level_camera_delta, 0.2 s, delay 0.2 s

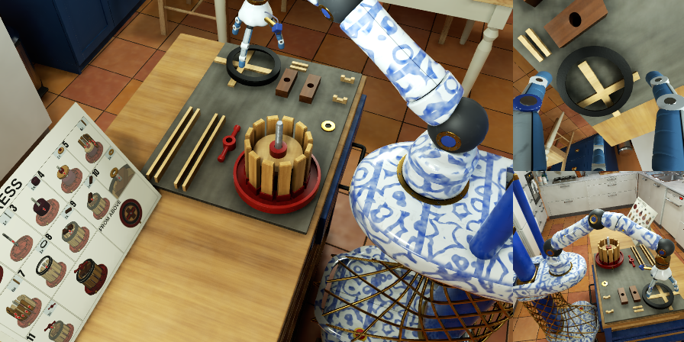R -10 836 1103, -7 100 2, -99 -7 -15, 142, tips 0 -81 147, 71 41 146, -71 41 146. Base. Camera 938, 0 79 62, 100 0 0

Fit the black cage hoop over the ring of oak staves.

R498521509501499501500t500500500i500500500m500500500 B500500500
